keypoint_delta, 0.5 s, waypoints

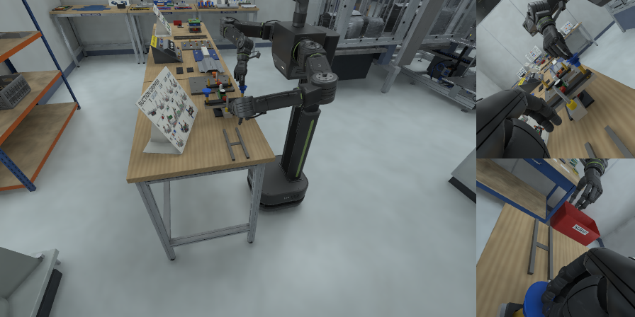R 35 520 1176, 0 100 -1, -21 -1 -98, 0, tips 13 35 103, 19 43 104, 5 44 104, -8 33 55, -18 33 49. L 11 525 848, -8 94 33, 23 34 -91, 52, tips 13 -7 105, 20 -71 106, 6 -72 105, -9 -34 55, -18 -33 50. Base. Camera 1595, 1 67 74, 100 -2 0

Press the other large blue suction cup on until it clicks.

R500507501500500505498500494t500495501i502508502m501502501r500500501l500500501 L500500501500501495498498503t500500500i500500500m500500500r500500500l500500500 B500500500
